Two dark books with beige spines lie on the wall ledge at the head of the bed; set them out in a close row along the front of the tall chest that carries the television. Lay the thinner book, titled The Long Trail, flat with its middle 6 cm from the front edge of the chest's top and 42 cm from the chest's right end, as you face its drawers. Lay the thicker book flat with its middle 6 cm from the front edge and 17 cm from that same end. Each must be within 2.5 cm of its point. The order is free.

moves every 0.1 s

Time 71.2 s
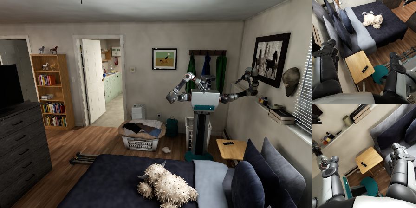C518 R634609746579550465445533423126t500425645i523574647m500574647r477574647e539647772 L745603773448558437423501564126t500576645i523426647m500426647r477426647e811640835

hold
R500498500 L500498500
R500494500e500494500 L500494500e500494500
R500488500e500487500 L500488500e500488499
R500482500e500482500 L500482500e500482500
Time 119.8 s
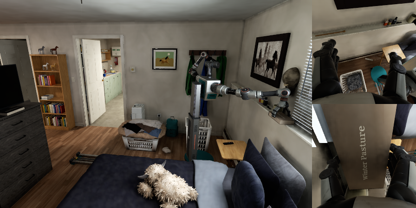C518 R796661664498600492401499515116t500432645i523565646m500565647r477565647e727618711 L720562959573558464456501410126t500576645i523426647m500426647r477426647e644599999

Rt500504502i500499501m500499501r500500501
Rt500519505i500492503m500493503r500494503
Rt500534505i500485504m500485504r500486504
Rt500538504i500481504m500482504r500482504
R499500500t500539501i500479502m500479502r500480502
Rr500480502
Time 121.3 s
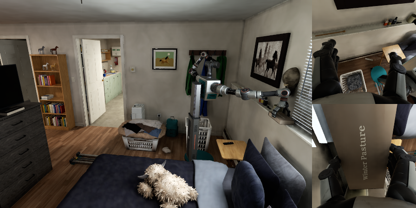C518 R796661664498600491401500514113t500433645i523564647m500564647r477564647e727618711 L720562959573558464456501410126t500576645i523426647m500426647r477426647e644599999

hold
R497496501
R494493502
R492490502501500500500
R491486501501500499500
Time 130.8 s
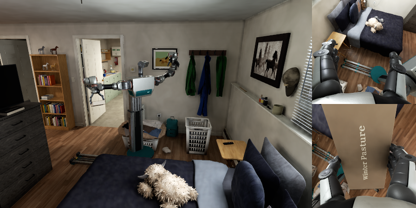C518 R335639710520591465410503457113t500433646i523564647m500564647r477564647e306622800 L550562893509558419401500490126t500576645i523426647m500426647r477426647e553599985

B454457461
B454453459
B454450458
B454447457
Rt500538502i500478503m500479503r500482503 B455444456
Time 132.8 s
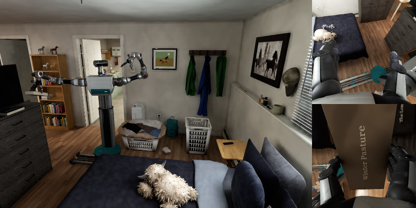C518 R116639813498591459401504514113t500433646i523564647m500564647r477564647e142622907 L397562846462558428412501547126t500576645i523426647m500426647r477426647e451599921

B494473482
B495479485
B497484489
B499489493
B499494496
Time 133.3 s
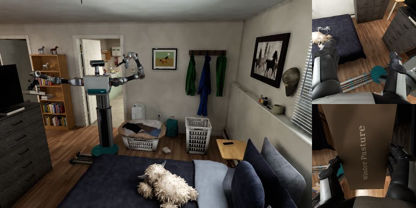C518 R103639822496591459402504518113t500433646i523564647m500564647r477564647e131622916 L384562843459558430414501551126t500576645i523426647m500426647r477426647e440599915

hold
hold
hold
hold
hold
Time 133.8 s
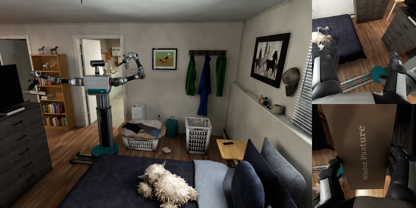C518 R103639823495591459402503519113t500433646i523564647m500564647r477564647e131622917 L385562843459558430414500551126t500576645i523426647m500426647r477426647e440599915

R497501501501500500500
R487509503504499500500
R476518505508499500500
R466526506511499500500
R461531506513499500500
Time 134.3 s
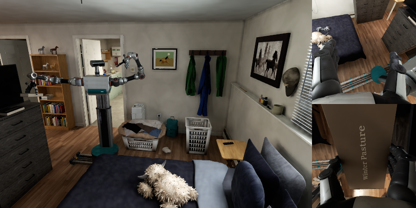C518 R091649825497596472401502517113t500433646i523564647m500564647r477564647e129621912 L385562843459558430414501551126t500576645i523426647m500426647r477426647e440599915

R460533507514498499500
R461533507513498500500
R466536505511499501500
R474538504508500501500
R485534502504500501500
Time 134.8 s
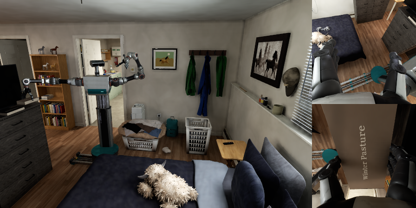C518 R073669828499600491401500515113t500433646i523564647m500564647r477564647e128620897 L384562843459558430414501551126t500576645i523426647m500426647r477426647e440599915

R493528501
R498520499
R500513498
R500508497
R500505498
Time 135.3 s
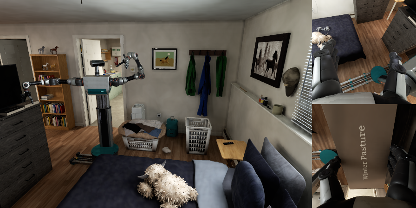C518 R072679827498600492401499515113t500433646i523564647m500564647r477564647e128621894 L384562843459558430414501551126t500576645i523426647m500426647r477426647e440599915

R500503498
R501501499
hold
hold
hold
R500499500500500500500
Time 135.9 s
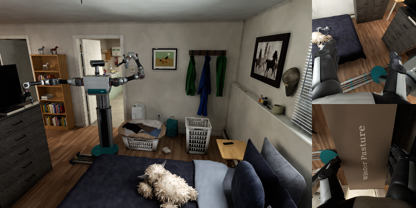C518 R072680826499600491401500515113t500433646i523564647m500564647r477564647e127621894 L385562843459558430414501551126t500576645i523426647m500426647r477426647e440599915

hold
hold
hold
R500498500500500500500
hold
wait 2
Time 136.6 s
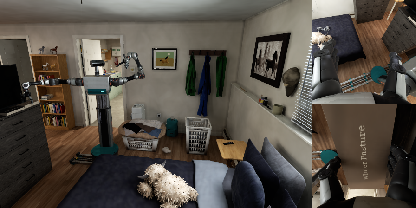C518 R072680826499600491401501515113t500433646i523564647m500564647r477564647e127621893 L384562843459558430414501551126t500576645i523426647m500426647r477426647e440599915

hold
R501500500t500519503i500489502m500489502r500491502
Rt500499500i500500501m500500501r500500501
Ri500501500m500501500r500501500
Rt500499500i500501500m500501500r500501500
Rt500499500i500501500m500501500r500501500
Rt500498500i500502500m500502500r500502500
Rt500494500i500506500m500507500r500506500
Rt500494500i500506500r500506500
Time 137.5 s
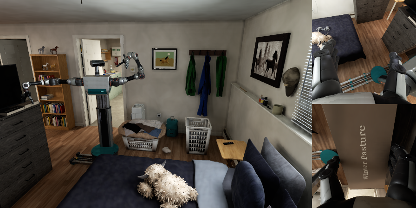C518 R072680826499600491401500515126t500427645i523571647m500571647r477571647e127621894 L385562843459558430414501551126t500576645i523426647m500426647r477426647e440599915

hold
hold
hold
R501499500501500501500
R501493500
R501483500
